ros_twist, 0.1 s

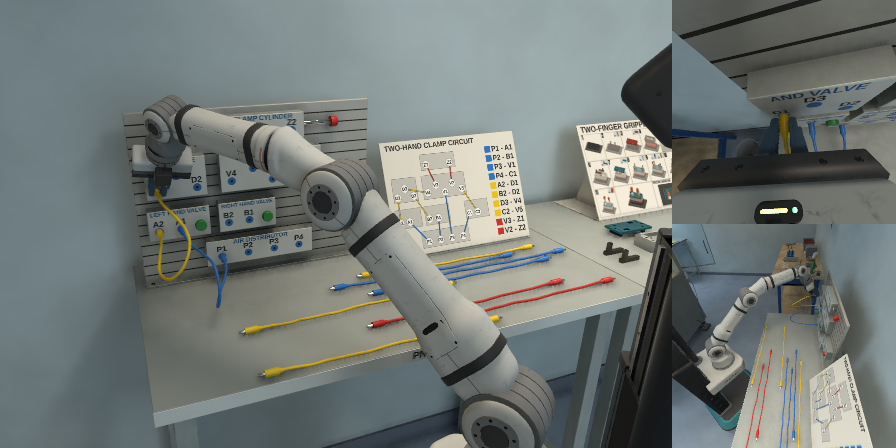R 779 -307 245, 46 -44 -77, -80 -58 -15, 13. Base. Camera 149 679 606, 22 -90 -37, -97 -24 0

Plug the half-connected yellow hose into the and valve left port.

twist: {linear: {x: 0.000, y: 0.000, z: 0.000}, angular: {x: 0.00, y: 0.00, z: 0.00}}
gripper: {position: 0.026}
cmd_vel: {linear: {x: 0.000, y: 0.000}, angular: {z: 0.00}}
